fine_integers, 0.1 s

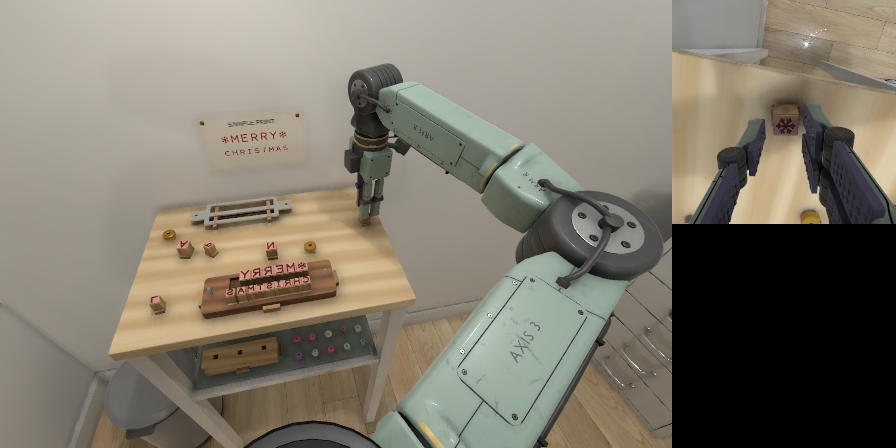R 731 -177 53, 0 0 -100, -98 -19 0, 30. Base. Camera 237 -16 475, 72 -14 -68, -19 -98 0
73145,-17745,5299,-24234,19958,2,3047,0,0,0

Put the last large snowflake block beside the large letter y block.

73047,-17726,4699,-24228,19963,8,3049,-5,-21,1
